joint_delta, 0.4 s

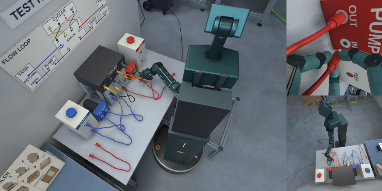R joints -51 12 92 25 -85 15, 355 446 865, 41 74 -54, 71 11 70, 13, tips 0 -13 151, 15 9 151, -12 7 151. Torso joints 705. Base. Camera -508 115 2055, 47 18 -86, 25 -97 -6

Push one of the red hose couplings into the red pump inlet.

R500500500500499500487t498516491i496493498m514484490 B500500500
